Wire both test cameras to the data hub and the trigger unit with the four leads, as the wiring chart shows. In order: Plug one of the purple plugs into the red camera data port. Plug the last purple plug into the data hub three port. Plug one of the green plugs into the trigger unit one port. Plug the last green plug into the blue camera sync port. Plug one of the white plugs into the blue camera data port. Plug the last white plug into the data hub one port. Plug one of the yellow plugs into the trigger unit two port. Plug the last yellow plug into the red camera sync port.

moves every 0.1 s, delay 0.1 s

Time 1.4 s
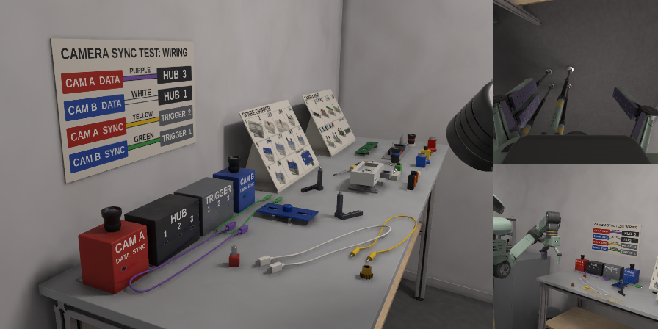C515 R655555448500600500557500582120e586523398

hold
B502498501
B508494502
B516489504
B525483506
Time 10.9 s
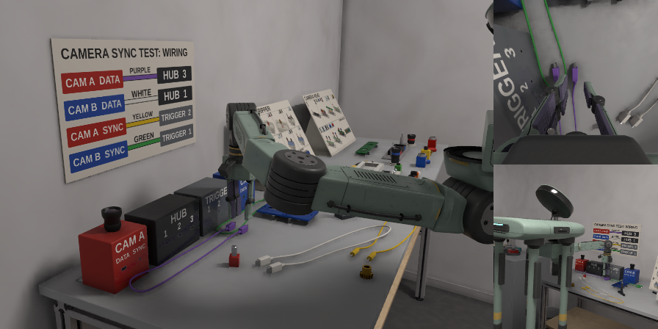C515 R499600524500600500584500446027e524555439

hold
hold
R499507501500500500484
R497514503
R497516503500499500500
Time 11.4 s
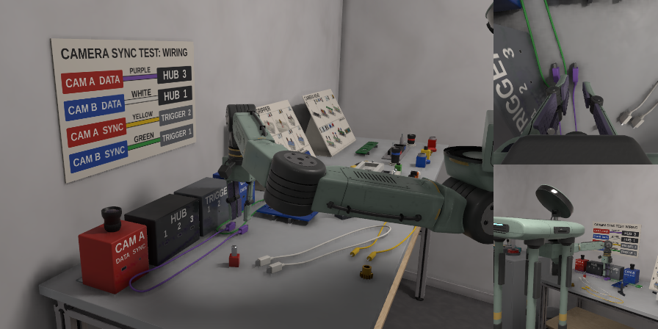C515 R499603525500600500584500446017e524556439

R498513503
R499507502
hold
R500500500
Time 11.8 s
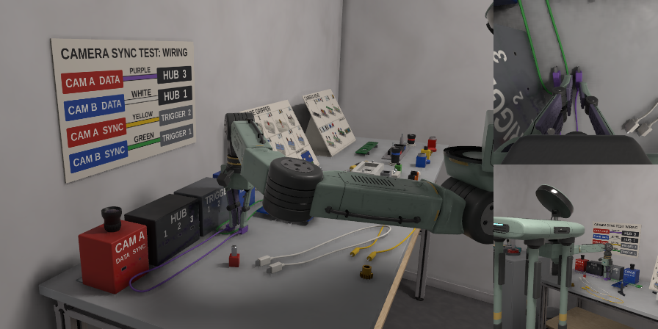C515 R498606526500600500585500447011e524558440

hold
R500500500500500500503
hold
R500503500500500500497
R501506499
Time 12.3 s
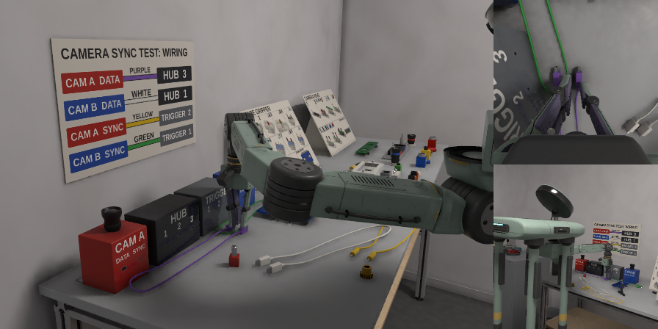C515 R498607526500600500585500447013e524559440

R503505498499500498500
R505501497498500497500
R507502495497500496500
R508503495497500496500e500499501
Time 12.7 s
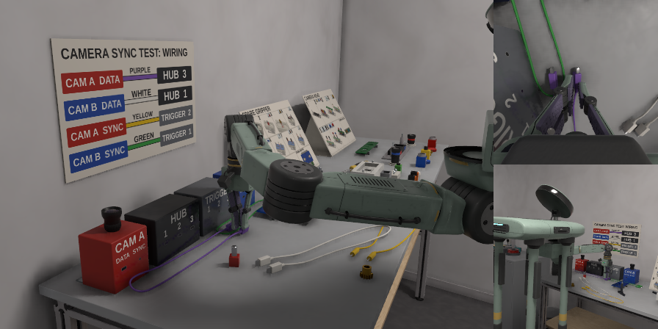C515 R500608524503600497585496447009e523559440

R507504495498500496500e500499500
R507503496498500496500
R505501496
R504499497499500499491
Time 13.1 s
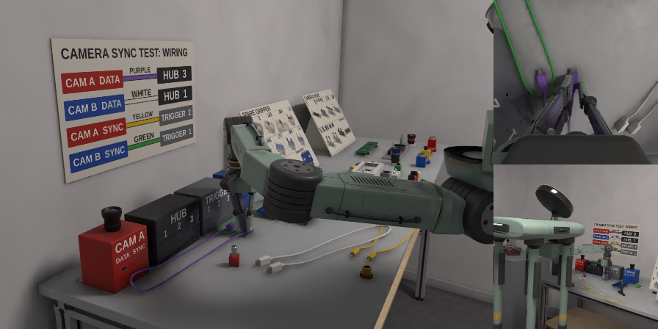C515 R503608523508600495584490447009e523559440

hold
R501500500
R494501504
R489501508
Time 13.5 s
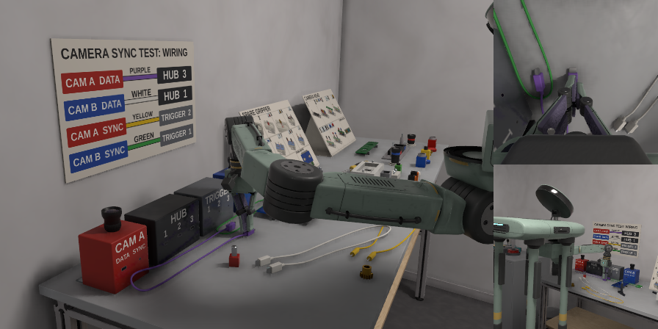C515 R503608523508599494584490447000e523559440

R491500506
R496500502500500500526
hold
hold
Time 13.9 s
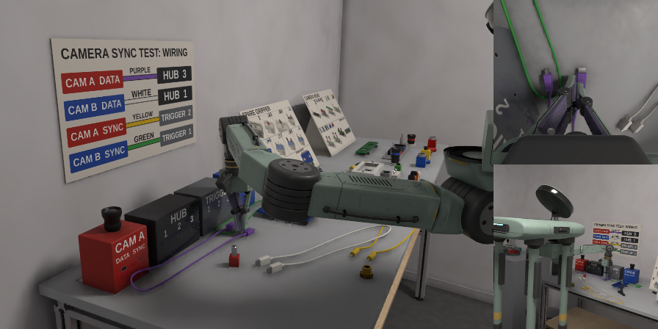C515 R500608524509599494584489447002e523560443

hold
hold
hold
R501500500
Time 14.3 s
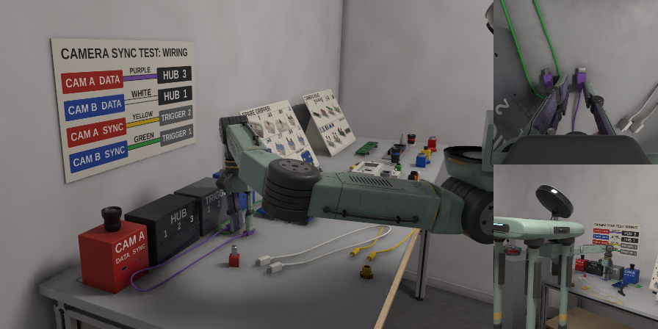C515 R500609524509599494584490447026e523560443

R505500497
R508501495501500501500
R506505496503500505500
R502507498505500508490e503500482
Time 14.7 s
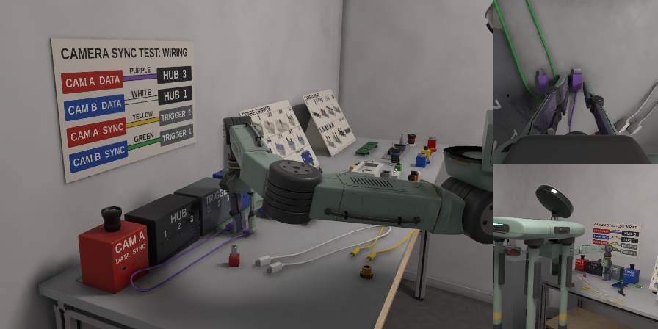C515 R503609523505600496585494447026e523560439

R500506500504500506500
R499503500
hold
hold
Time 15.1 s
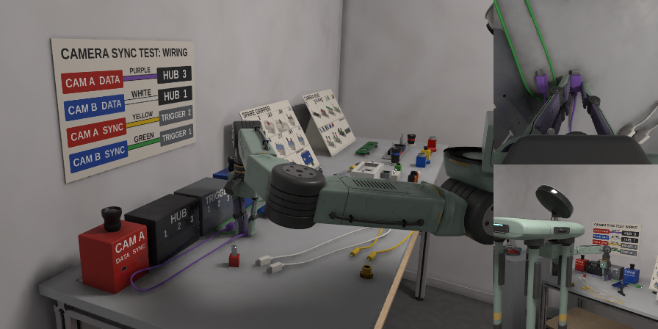C515 R503611523500600500585500447017e524560436

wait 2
R500501500500500500491
R500501500500500500491
R500501500500500500492
hold
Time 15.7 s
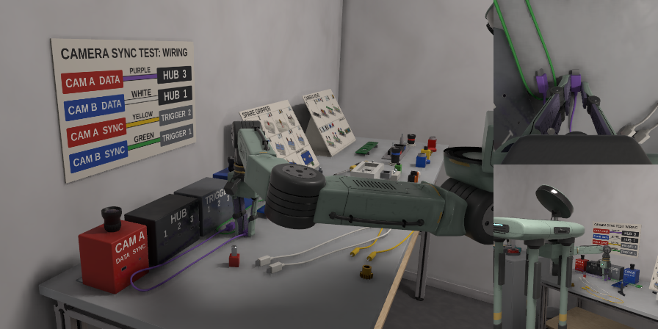C515 R503611523500600500585500447016e524560436

hold
hold
R500496500
R499487500
